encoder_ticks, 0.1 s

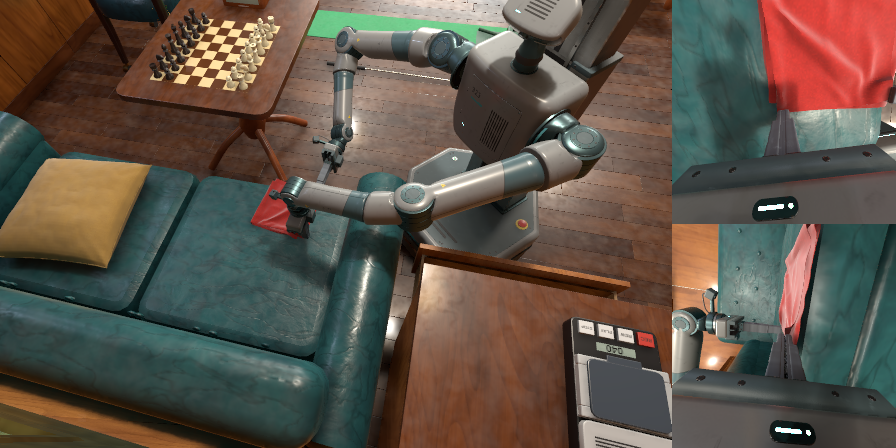R joints 38 69 -84 114 -86 -28 54, 576 -259 472, 79 59 -14, -11 -9 -99, 2. L joints 84 -11 -102 44 94 -78 7, 700 -127 464, 0 0 -100, -75 -66 0, 0. Torso joints 323. Camera 885 471 1604, -22 -44 -87, -85 52 -5
2476,2832,1092,3348,1064,1734,2661,2,3009,1924,884,2552,3118,1161,2123,0,323

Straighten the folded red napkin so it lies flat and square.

2471,2831,1092,3359,1080,1729,2639,3,3008,1923,883,2550,3117,1161,2122,0,323
